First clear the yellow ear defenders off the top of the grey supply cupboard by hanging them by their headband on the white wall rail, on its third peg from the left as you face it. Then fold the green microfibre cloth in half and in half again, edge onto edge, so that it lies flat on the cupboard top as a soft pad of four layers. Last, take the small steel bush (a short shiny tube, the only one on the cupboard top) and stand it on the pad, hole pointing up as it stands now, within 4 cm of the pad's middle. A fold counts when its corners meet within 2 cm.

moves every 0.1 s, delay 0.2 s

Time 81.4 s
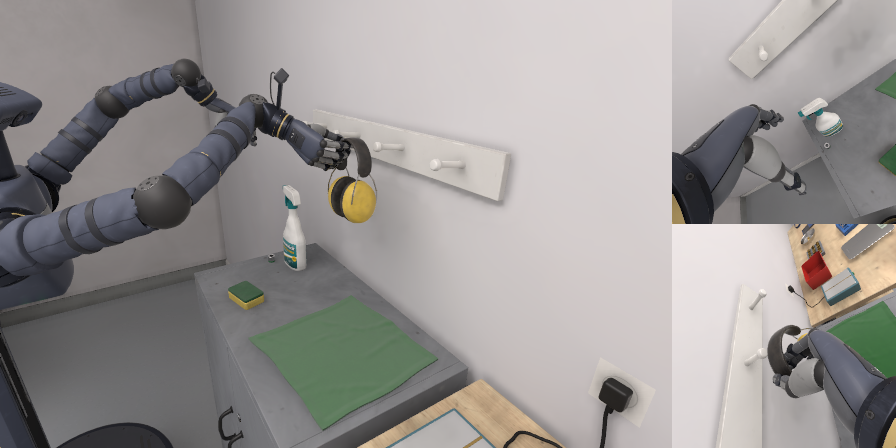C523 R506546475586524546534541415005t516534625i522555626m504551624r487550621l472560608e423559412 L425558535500600500414500449096t515512623i521394624m504394625r487393622l472396602e332531554

hold
R507498503500499499500
R514497506501498498500
R518497509502497497500
R520498511502497497500
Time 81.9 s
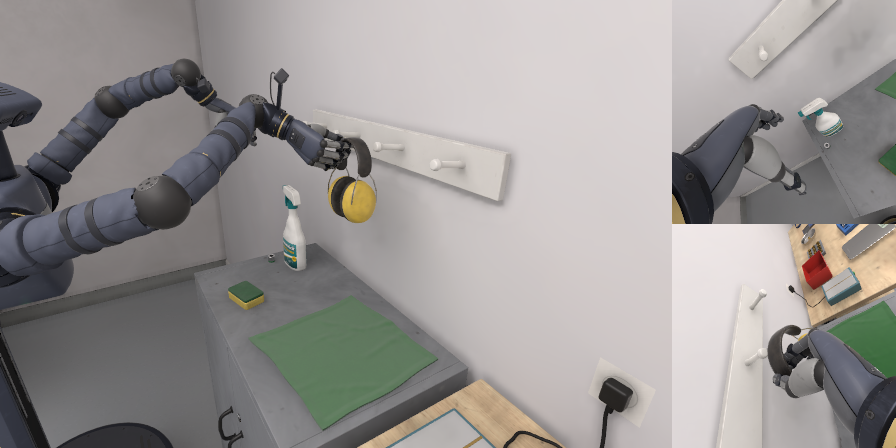C523 R507546475586523546535541416005t516533625i522555626m504551624r487550621l472560608e423559412 L425558535500600500414500449096t515512623i521394624m504394625r487393622l472396602e332531554

R522498512
R522499513
R520499512t494530486i497476488
R517500511
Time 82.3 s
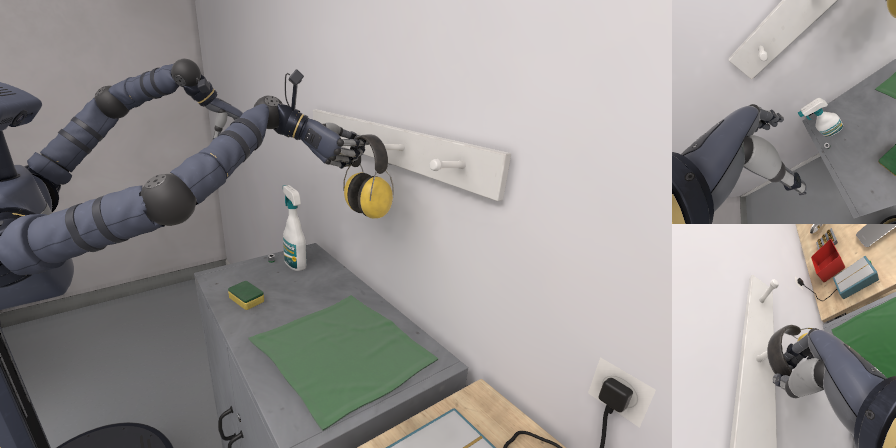C523 R516545480584519550539542418005t515533625i522555626m504551624r487550621l472560608e423559420 L425558535500600500414500449096t515512623i521394624m504394625r487393622l472396602e332531554

R513502508
R509505505
R505506502
R501506500
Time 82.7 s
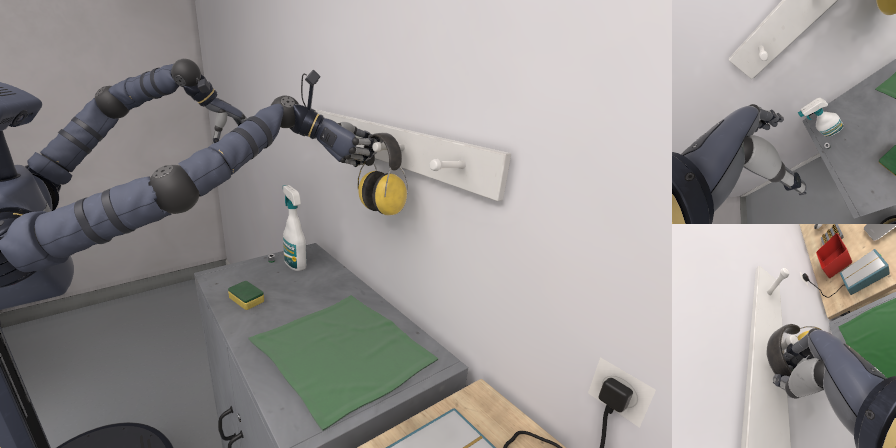C523 R524546485584519550539542418005t515533624i522555626m504551624r487551622l472560608e421559432 L425558536500600500414500449096t515512623i521394624m504394625r487393622l472396602e332531554

hold
hold
hold
R500499499
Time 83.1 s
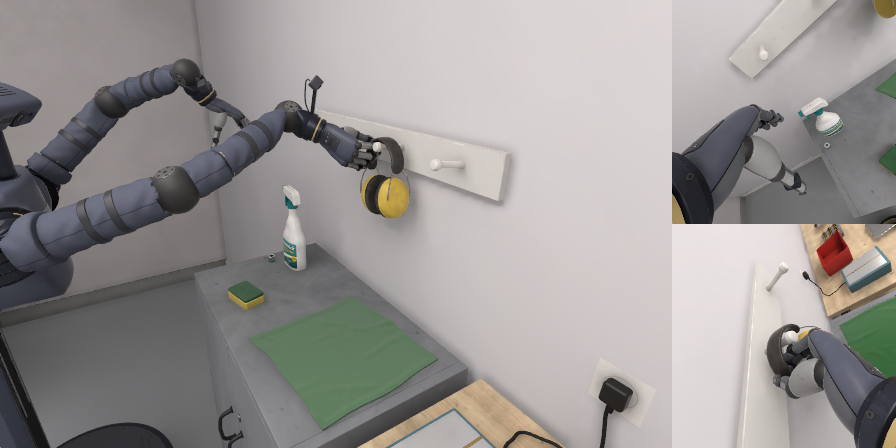C523 R525549486584519550539542418005t515533624i522554626m504551624r487551622l472560608e421560433 L425558536500600500414500449096t515512623i521394624m504394625r487393622l472396602e332531554

R500500499t498524491i498483492m500495497r501496498 Lt500496501i500504501m500504500r500504500l500503502
Rt498508498i499494498m500498499r500499499 Lt500489501i500512501m500512500r500512500l500509505
Rt500499500i499501500m500501500r500501500l500501500 Lt500489501i500513501m500512500r500512500
Rt500499499i498504500m500503500r500502500l500502500 Lt500487500i500511500m500512500r500512500l501509504
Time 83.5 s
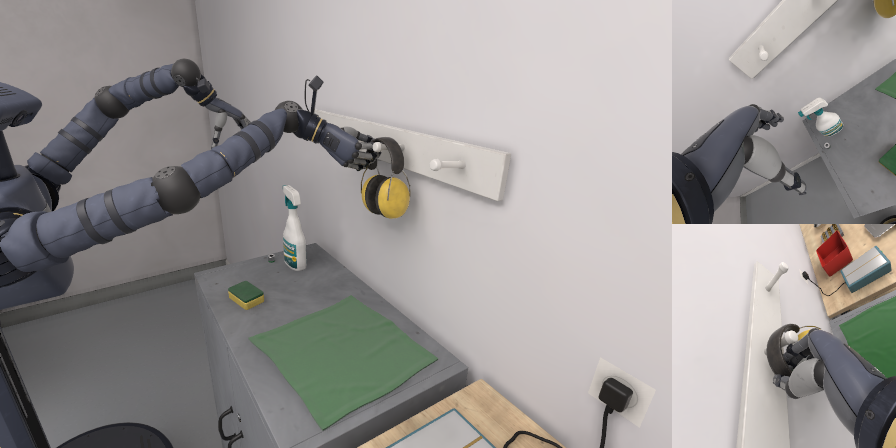C523 R525549486585519550539542418005t515532625i524554626m504551624r487551622l472560608e421560433 L425558536500600500414500449096t515511623i521396625m504395625r487394622l472396603e332531554

Rt500498499i500504500m500504500r500504500l500504500 Lt500489500i500511500m500512500r500512500l501510503
Rt499497500i500504500m500505501r500505500l500505500 Lt500488500i500511500m500512500r500512500l501510502
Rt499491500i499514500m500513501r500516500l500511501 Lt500487500i500511500m500512500r500512500l500512501
Rt499487500i499520499m500518501r500518500l500512501 Lt500489500i500510500m500511500r500510500l500510500
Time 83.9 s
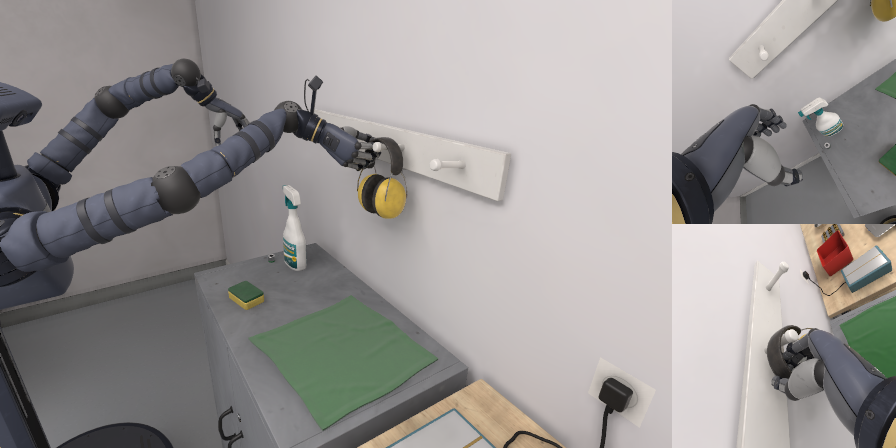C523 R525548486585519550539542418011t516529624i523556626m504553623r487553622l472562608e421560433 L425558536500600500414500449069t515495624i521412626m504411625r488411622l473409608e332531554

Rt500492500i498521499m500516501l500510500 Li500503500m500502500r500505500l500505500
Rt500498500i498523498r501508500 Lt500501500i500503500m500502500r500502500
Ri499519498 Lt500498500i500504500m500502500r500502500l500501500
Ri500515499 Lt501488498i500509499m500506499
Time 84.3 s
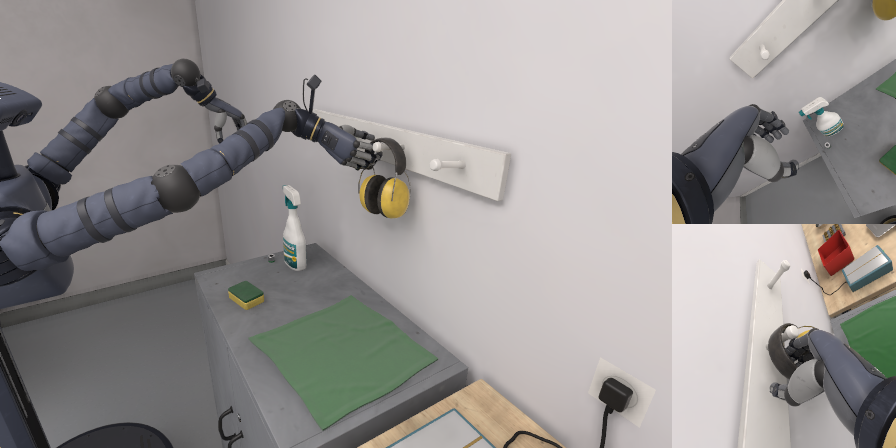C523 R524548488584519550540541418036t515518624i521567624m504571625r487571622l472575609e421560434 L424558536500600500414500449043t515482624i521424626m504424625r488423622l473422609e331531554

Rr500501500 Lt500497500i500502500m500501500r500501500
R501498498i502501501 Lt500501500i500498500
Ri501497501 Lm500499500
R498499504i501494502
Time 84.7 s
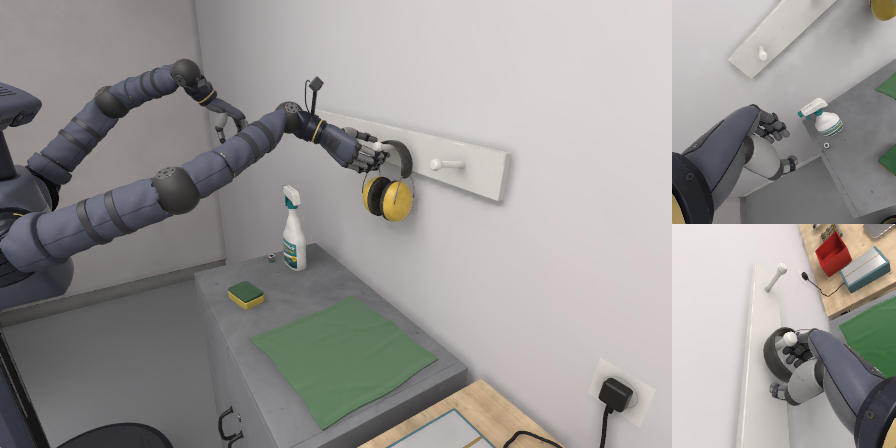C523 R526549484585519549538542418046t515519625i519587623m504574625r488574622l472577609e421560433 L425558535500600500414500449032t516475624i521430625m504427625r488425622l473423609e332531554

R498499504i501491502 Lt500501500i500499500
Ri501488502
R497498504i502487501e499496499 L499500500
R489498501i502488500 L498504496500504500500
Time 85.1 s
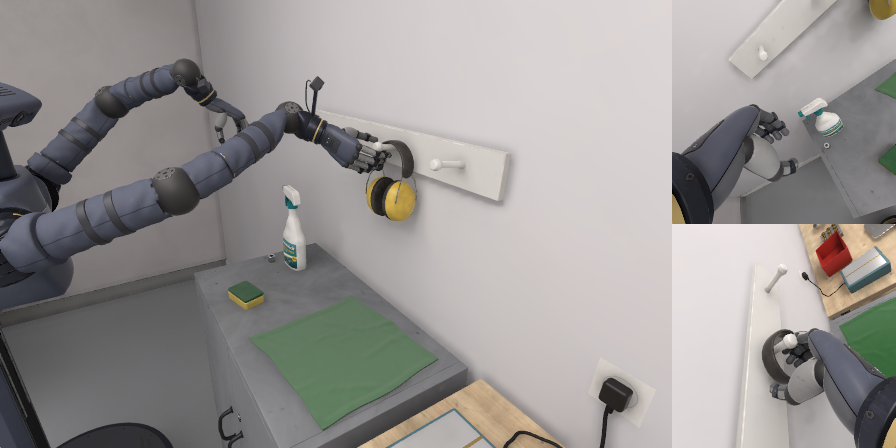C523 R526549484585519550538542418046t515519625i519586625m504574625r488575622l472577609e421560432 L425558535500600500414500449039t515480624i521426626m504426625r488425622l473423609e332531554

R480497496i502489500 L496509490500508499500
R471496488i502490500 L495514483500511499500
R466496479497498499500 L494515478499513499500
R470499478494493498500i500501500e503503451 L496514477499512499500
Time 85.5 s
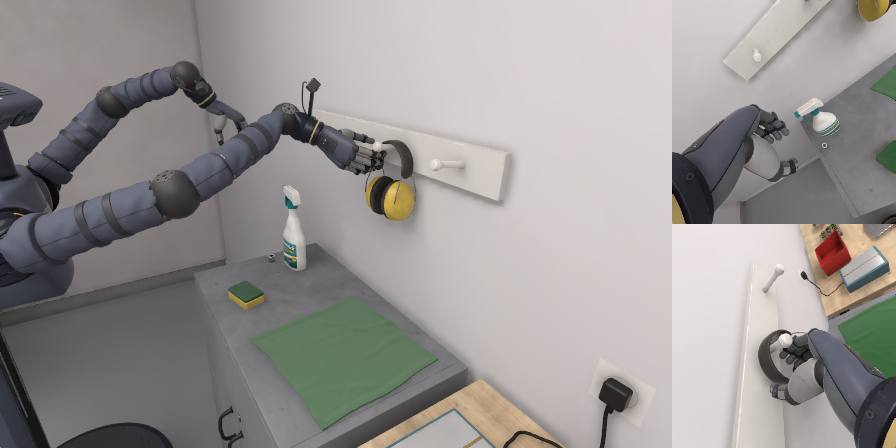C523 R522549484584519550539543418040t515519625i521574625m504574625r488575622l472577609e423560426 L425560533500600500411500454039t515480624i521426626m504426625r488425622l473423609e331531555

R478502481491488496500i499504500 L498512481500510499500
R481504484489486496500i499505500 L499511484500510499500
R481506486488486496500 L498511486500510499500
R480507488488485495500 L497511487500509500500
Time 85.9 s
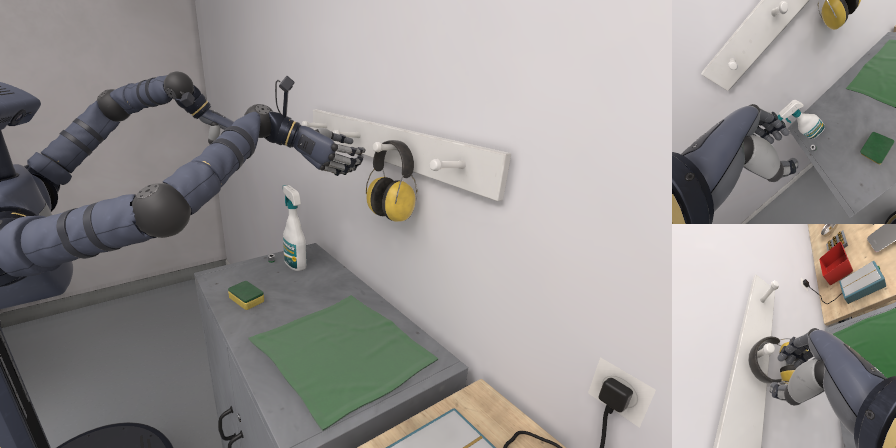C523 R510548476580519556548535420038t515519625i522571626m504574625r488575622l472577609e424562406 L423566524502600500405502469039t515480624i521426626m504426625r488425622l473423609e331534559

R481509488489485495500 L496511486500509500500
R483512487489485495500 L497511485499509499500
R485514487489485495500e489508465 L498511485499509499500
R487517489489486495500 L498511486500509500500
